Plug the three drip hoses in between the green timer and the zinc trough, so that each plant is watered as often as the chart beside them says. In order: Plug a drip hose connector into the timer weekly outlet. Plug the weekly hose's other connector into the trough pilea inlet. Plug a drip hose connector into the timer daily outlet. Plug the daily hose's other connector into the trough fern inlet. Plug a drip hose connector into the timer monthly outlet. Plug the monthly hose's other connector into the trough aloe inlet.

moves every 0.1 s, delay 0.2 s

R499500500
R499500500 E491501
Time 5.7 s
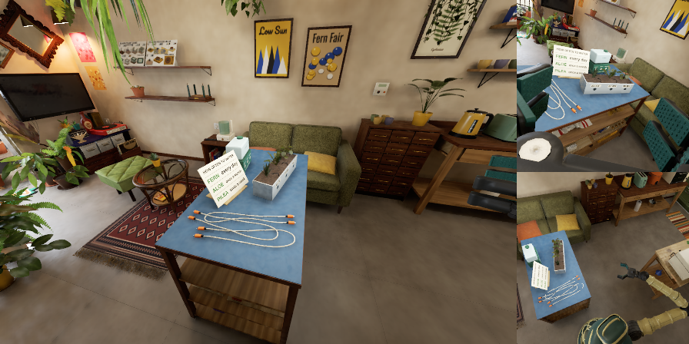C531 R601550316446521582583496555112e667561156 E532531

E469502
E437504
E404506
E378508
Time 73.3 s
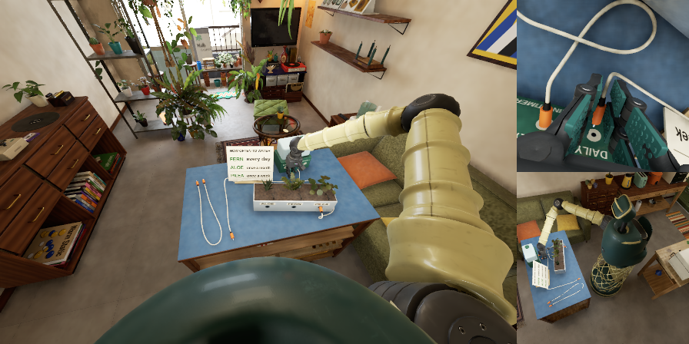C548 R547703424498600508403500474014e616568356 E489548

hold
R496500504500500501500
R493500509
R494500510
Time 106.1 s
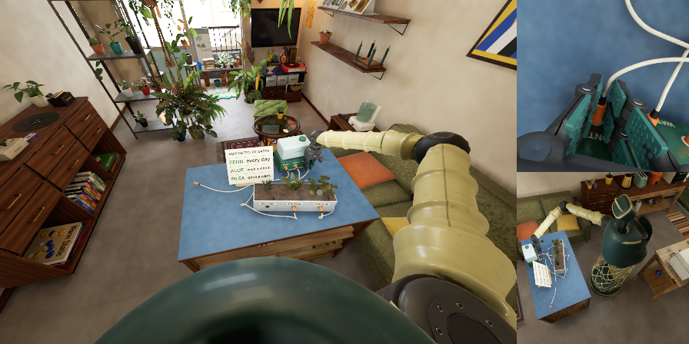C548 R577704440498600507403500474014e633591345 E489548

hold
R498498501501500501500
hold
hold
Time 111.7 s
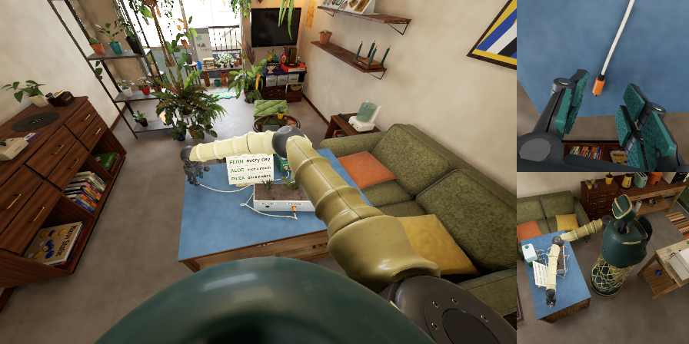C548 R407700409483597516470511405046e525601369 E489548

R499517507492501495500
R500517507492501494500
R501515504494500495500
R500513502497500498500e489513494
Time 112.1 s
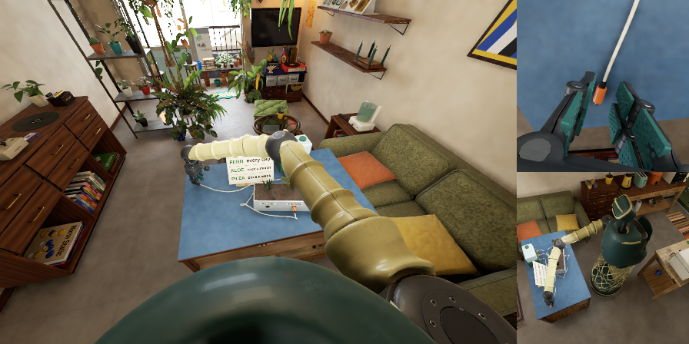C548 R407706412489599507470504405028e520605367 E489548

R500513501499501499500e494512495
R500512501e496509496
R500509500
R500505500
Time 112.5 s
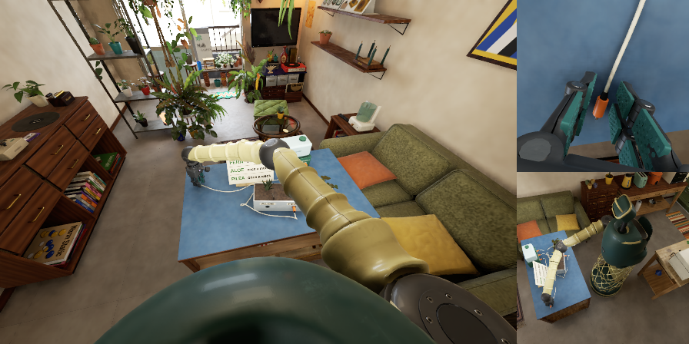C548 R407711413493600502469500405028e514611364 E489548

R500502501
hold
R500501500
R500501500500500500472
hold
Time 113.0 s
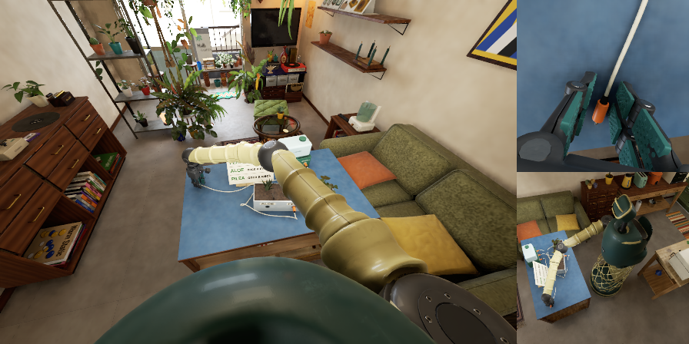C548 R407714413493600503469500405028e512613364 E489548

hold
hold
hold
hold
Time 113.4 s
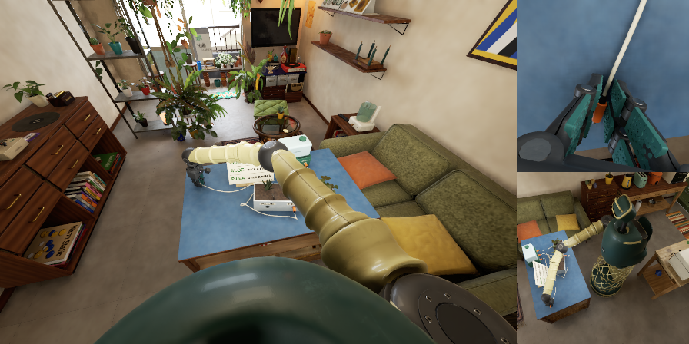C548 R407714413493600502469500405014e513613363 E489548

R504490498
R508479495501502501500
R512472492505505504500e535477514
R516471488509507507500e544474516
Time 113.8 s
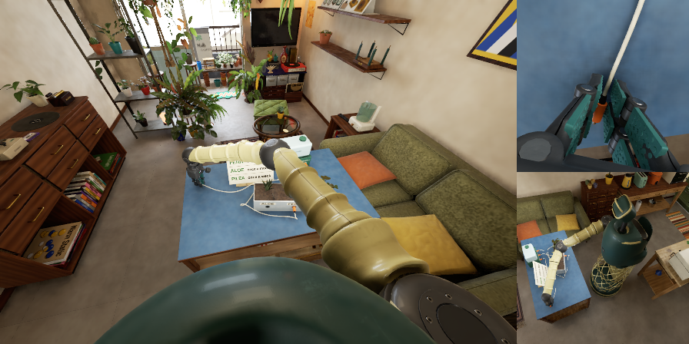C548 R409711413493600503469501405014e514612364 E489548

R517474485511508509500e546473514
R517477482512508510500e545477510
R520478477510508510500
R526479473507510510500
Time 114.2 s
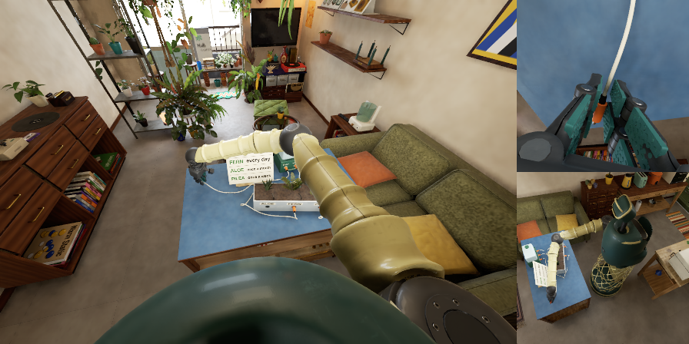C548 R415699407483596520458511410014e531600371 E488548

R531480469502512507500e543489503
R533481466497513504500e539492501
R534484464495513503500e538495499
R535486463494513502500e536497498
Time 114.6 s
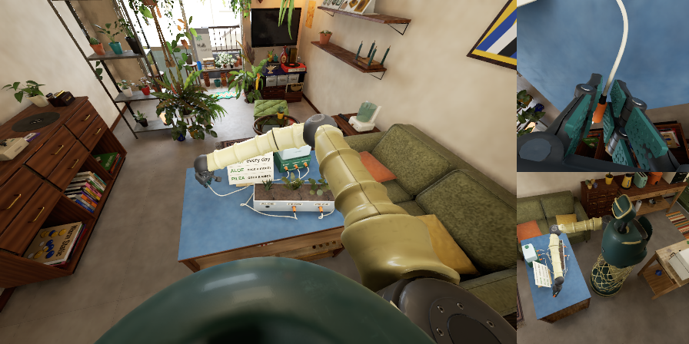C548 R427690394475592531442512419014e551592373 E489548

R537490462494514502500e536499497
R539494463495514502500e535504495
R540498463495514502500e537505494
R540501463495515502500e535507493
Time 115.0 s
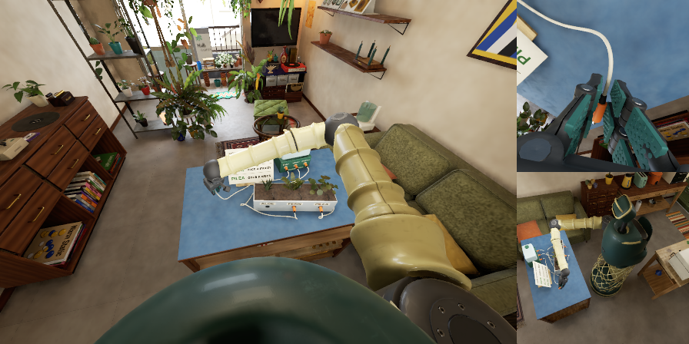C548 R441684380476592530428504431014e568591372 E489548

R539502463495515502500e533512491
R538502464495514502500e533511490
R540503464495514502500e533512488
R543505465495514501500e536511487
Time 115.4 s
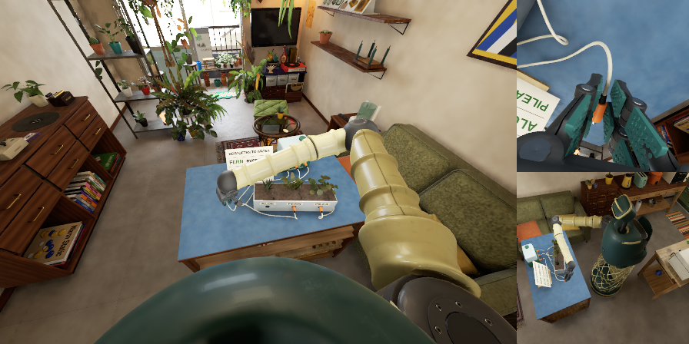C548 R461684361478593528413495451014e584594369 E489548

R545507470496514501500e538512484
R546511474496514500500e540513482
R548515482495514498500e539512480
R548519489493513496500
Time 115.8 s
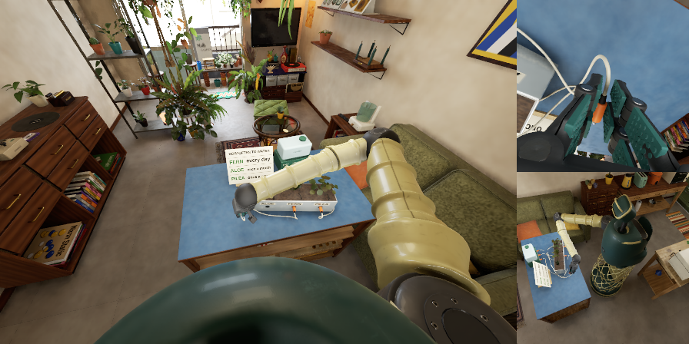C548 R480686347481594527405490471014e600599363 E489548

R544521497490512494500
R538522503488511492500
R533522509489510492500e516501490
R528521512491508493500e513504491
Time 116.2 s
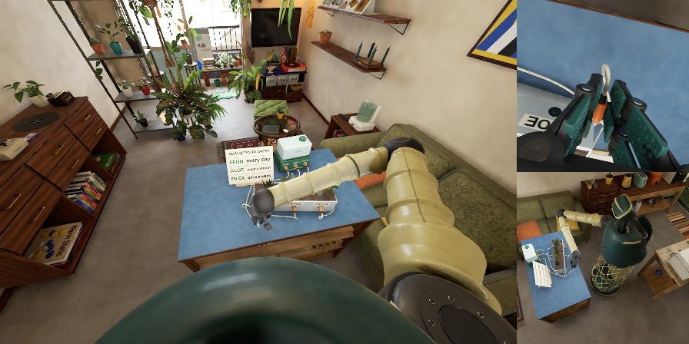C548 R500694343491598518401493491014e616602354 E489548

R520516513495505496500e508502494
R512510512499503499500
R504505507
R500501502
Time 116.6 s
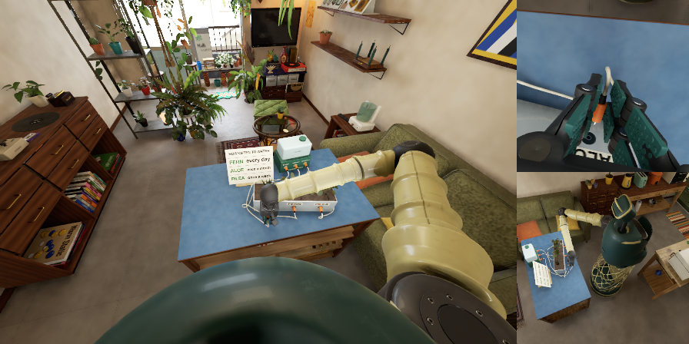C548 R511702348500600508400500501014e622603350 E488548

hold
hold
R497500507
R494501513499500500500
R495501513
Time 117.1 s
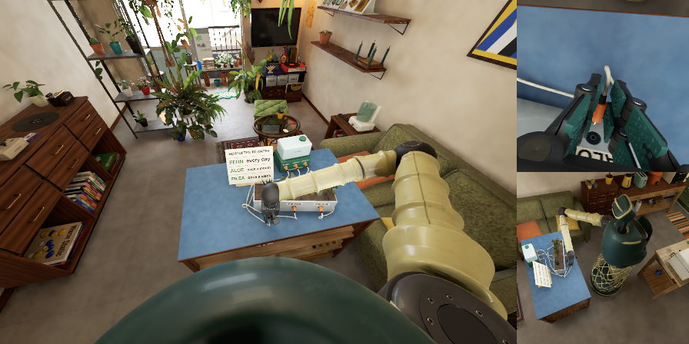C548 R512703350500600508400500502014e624603350 E489548

R498500510
R500500508
R500500507
R500500506
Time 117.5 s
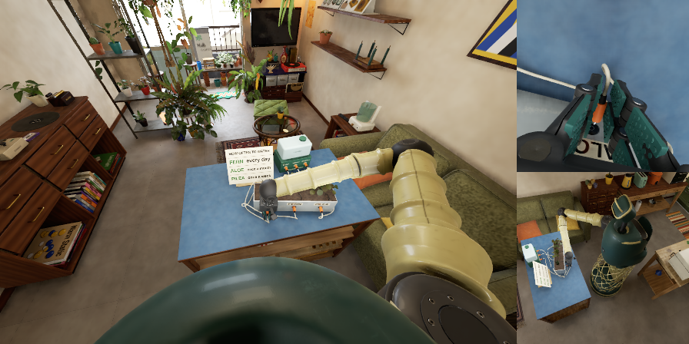C548 R510703355500600507400500502014e622602351 E489548

R499499507
R499500508e499501500
R499500509e500503499
R499500510501499500500
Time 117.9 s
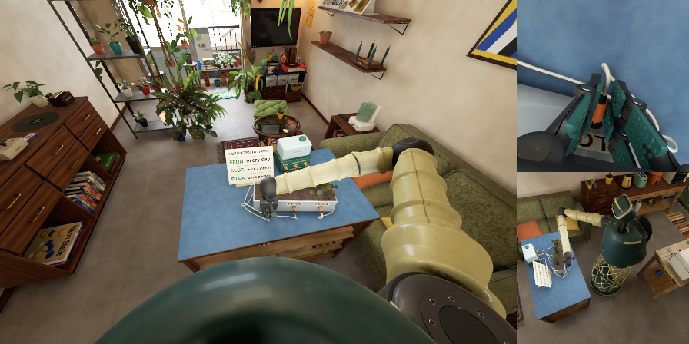C548 R510703357500600507400500502014e621601352 E489548

R499500509
hold
hold
hold
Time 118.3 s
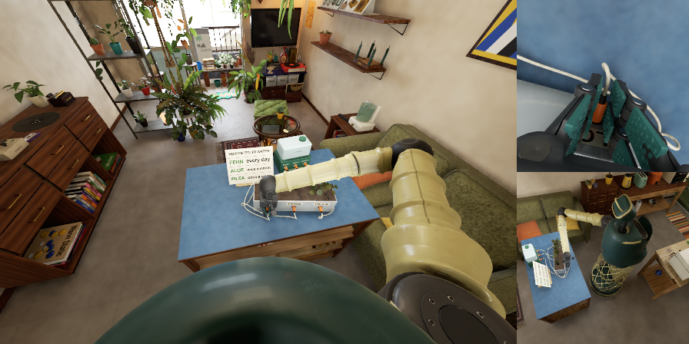C548 R510703359501600506400501502014e621602352 E489548

hold
R498500505
R498500502
R498500500
R498499499
R498499499
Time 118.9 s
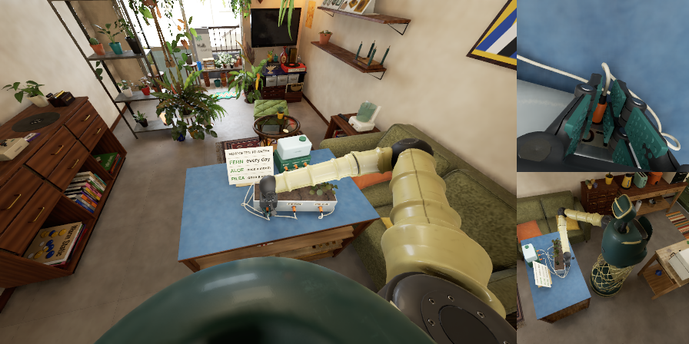C548 R510703359501600507400501502014e621602352 E489548

hold
hold
R498499499500499501514
hold
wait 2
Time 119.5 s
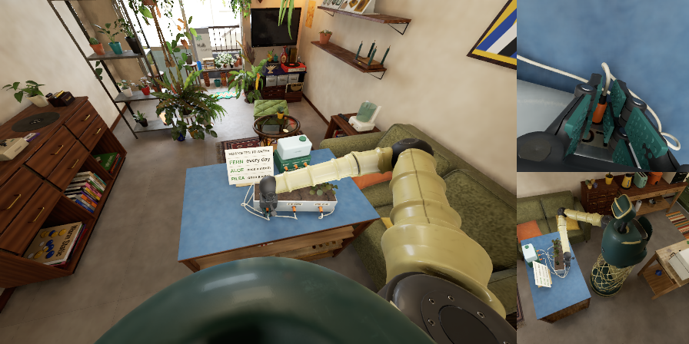C548 R510703359501600507400501502014e621602351 E489548

R500495499
R501486498
R500475497
R500465496e506485498
